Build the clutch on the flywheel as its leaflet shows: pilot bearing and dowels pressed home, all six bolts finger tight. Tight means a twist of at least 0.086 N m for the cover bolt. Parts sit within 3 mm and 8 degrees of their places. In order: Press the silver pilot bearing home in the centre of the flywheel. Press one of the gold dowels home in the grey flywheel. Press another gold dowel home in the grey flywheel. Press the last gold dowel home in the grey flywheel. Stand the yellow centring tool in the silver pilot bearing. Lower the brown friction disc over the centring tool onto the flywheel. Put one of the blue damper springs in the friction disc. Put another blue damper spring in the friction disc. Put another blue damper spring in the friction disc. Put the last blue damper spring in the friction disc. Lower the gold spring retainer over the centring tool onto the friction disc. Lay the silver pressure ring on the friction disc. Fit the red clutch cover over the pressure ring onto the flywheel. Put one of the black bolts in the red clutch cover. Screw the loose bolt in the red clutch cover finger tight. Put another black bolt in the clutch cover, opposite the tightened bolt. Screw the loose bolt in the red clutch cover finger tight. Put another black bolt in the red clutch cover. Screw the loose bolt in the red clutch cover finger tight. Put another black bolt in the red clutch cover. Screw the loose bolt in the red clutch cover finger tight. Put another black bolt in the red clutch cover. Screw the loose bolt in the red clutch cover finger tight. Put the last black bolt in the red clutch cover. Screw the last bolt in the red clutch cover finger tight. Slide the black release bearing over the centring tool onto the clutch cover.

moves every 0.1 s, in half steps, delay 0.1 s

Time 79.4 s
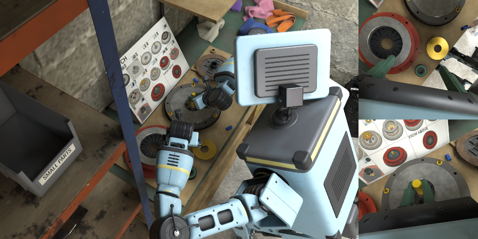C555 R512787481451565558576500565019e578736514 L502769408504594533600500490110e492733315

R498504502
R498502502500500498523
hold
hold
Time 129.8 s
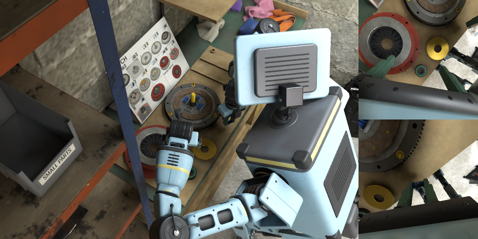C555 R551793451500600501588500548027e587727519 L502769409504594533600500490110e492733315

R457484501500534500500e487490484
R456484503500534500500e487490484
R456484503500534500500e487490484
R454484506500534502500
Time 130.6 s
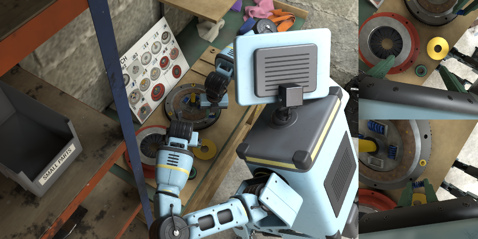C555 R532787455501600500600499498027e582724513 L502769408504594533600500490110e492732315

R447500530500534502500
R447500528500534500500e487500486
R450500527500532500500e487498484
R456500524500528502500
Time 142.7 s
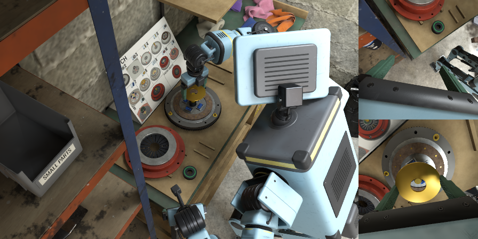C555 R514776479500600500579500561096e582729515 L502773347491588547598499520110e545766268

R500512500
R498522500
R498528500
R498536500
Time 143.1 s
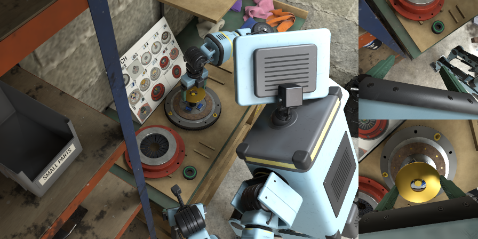C555 R514780479500600500579500561096e582730516 L502773347491588547598499520110e545766268

R500538500
R500536500
R500530500
R500522498
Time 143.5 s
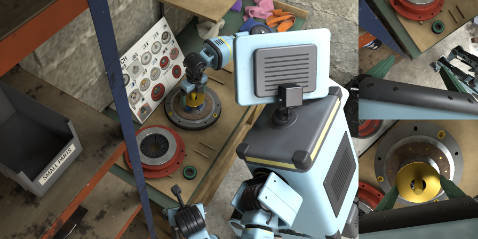C555 R513788479500600500579500561096e581734517 L502773347491588547598499520110e545766268

R500516498
hold
R502500500
hold
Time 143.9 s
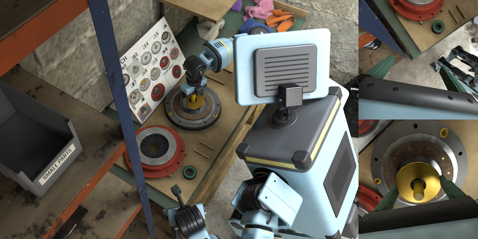C555 R514791479500600500579500561096e581736517 L502773347491588547598499520110e545766268

R500498500
hold
R500500500
R500502502
R500504502
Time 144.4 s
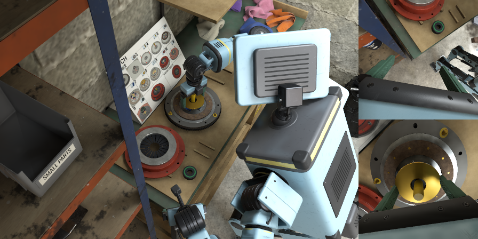C555 R514791479500600500579500561096e581736517 L502773347491588547598499520110e545766268

R500506502
R500506500
R500508500
R500508500
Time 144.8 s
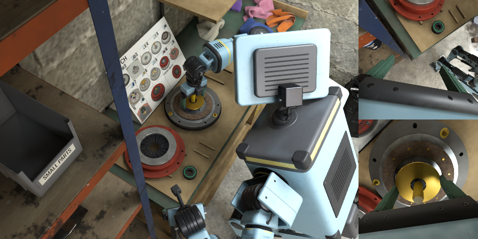C555 R514792479500600500579500561096e581737517 L502773347491588547598499520110e545766268

R500508500e502496500
R500506500
R500504500
R500502500
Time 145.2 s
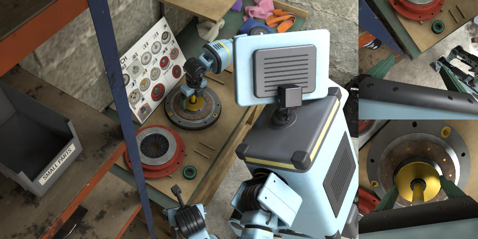C555 R514794479500600501579500561096e581737517 L502773347491588547598499520110e545766269

hold
hold
R500504500500500500514
hold
hold
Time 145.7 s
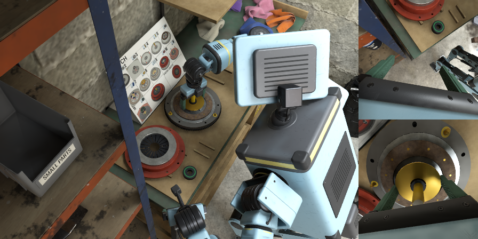C555 R514794479500600501579499561106e581737517 L502773347491588547598499520110e545766269

hold
hold
hold
R500486500
R500470500
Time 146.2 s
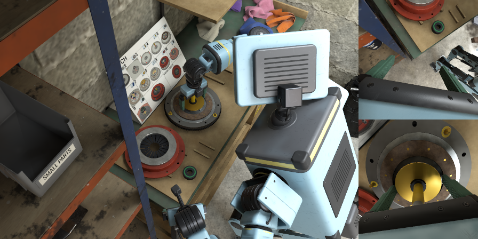C555 R514795479500600501579500561110e581737517 L502773347491588547598499520110e545766269

R500452500
R502442500
R499432496500498500500
R492434489500494502486
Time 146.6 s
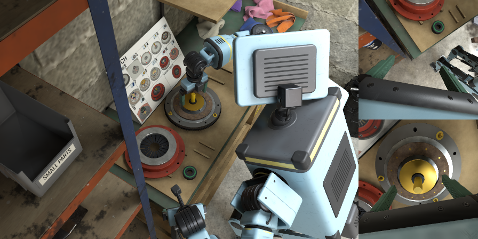C555 R514784479500600501579500561110e581733516 L502773347491588547598499520110e545766269

R477452470506484507500
R461474451508476511478
R450486439511470512500e459482451
R446490436511468514487e460484447
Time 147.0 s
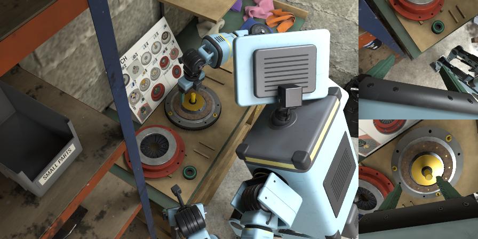C555 R508775471494600504570501571084e578728511 L502773347491588547598499520110e545766269

R448494437511470514500e462490447
R448498439511470512490e463498449
R451496441509472512500e467496450
R457502444506476511500
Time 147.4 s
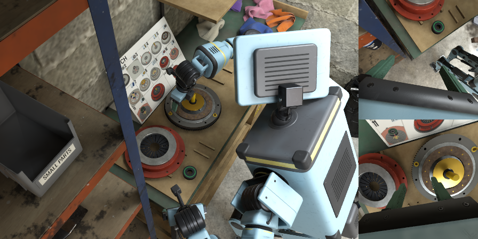C555 R496773458483598510552500585061e569726499 L502773347491588547598499520110e545766268

R463512449506484507500
R466516456503492505496
R471526459
R474528463
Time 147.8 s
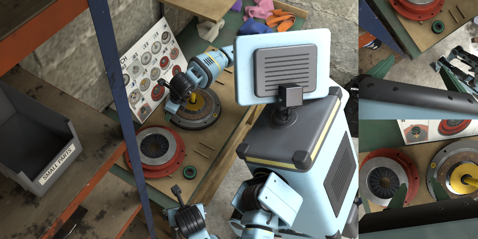C555 R488776448478597511543500590057e563727489 L502773347491588547598499520110e545766268

R473528461
R474526463
R482516475e484520475
R494506493500500500503e491526496
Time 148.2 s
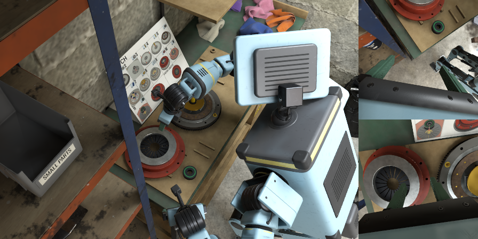C555 R483782440478597511543499590057e558731481 L502773347491588547598499520110e545766268

Re495526505
R497504496500500500495
R491506486e491520486
R490510484
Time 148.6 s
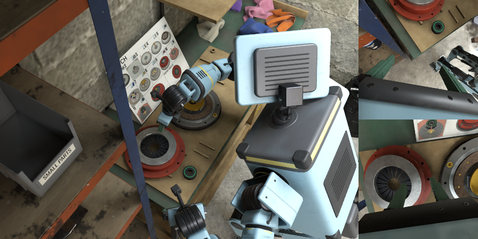C555 R482782439478597511543500590055e556736480 L502773347491588547598499520110e546766268

hold
hold
hold
hold
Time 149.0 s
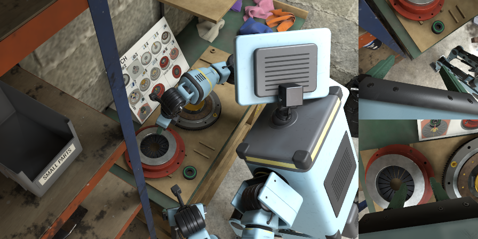C555 R481783437478597511543500590055e555738478 L502773347491588547598499520110e546765268

hold
R500510500500500500503
R502518500500500500495
R500524500
R500526500500500500492
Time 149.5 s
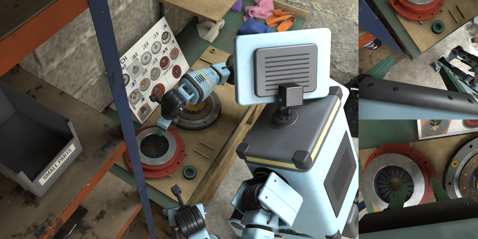C555 R481786437478597511543499590050e555739478 L502773347491588547598499520110e546765268

R500528500
R500528500
R500526500
R500520500
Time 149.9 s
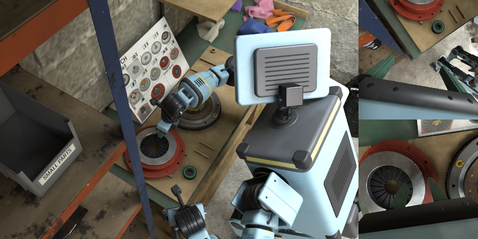C555 R481792437478597511543499590048e554742479 L502773347491588547598499520110e546765268

R500510500
R500504500500500500503
hold
R500500500500500500460
R500498500500500500460
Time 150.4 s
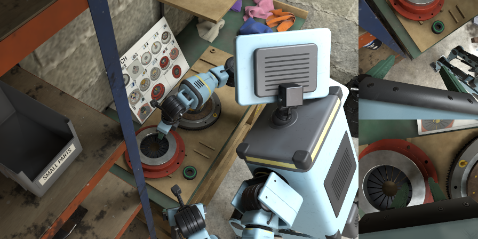C555 R481794437478597511543499590048e554743479 L502773347491588547598499520110e546765268

R500498500500500500460
R500500500500500500460
R500500500500500500460
R500500500500500500460
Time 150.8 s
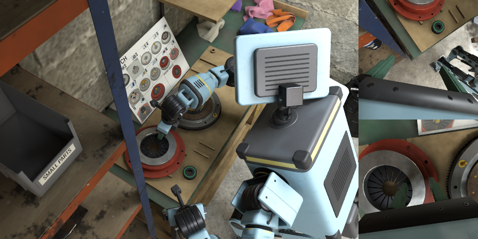C555 R481794437478597511543499590047e554743479 L502773347491588547598499520110e546765268

R500500500500500500460
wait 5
R502496500
R502492500
R502486500
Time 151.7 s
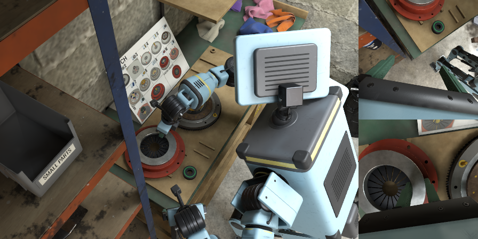C555 R481794437478597511543499590031e554743479 L502773347491588547598499520110e546765268

R500478500
R500474500
R500474498
R500476498
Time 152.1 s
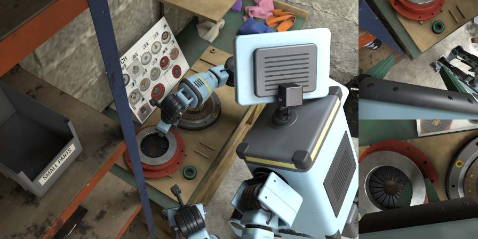C555 R481791438479597513543498590031e554742478 L502773347491588547598499520110e546765268

R502474498495500503500
hold
hold
hold
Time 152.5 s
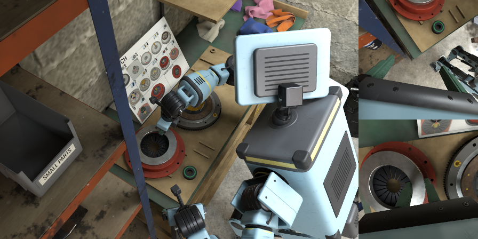C555 R481788437478597511543499590032e555740478 L502773347491588547598499520110e546765268

R500496498
R500500498
R500506498
R502510498
R502512498
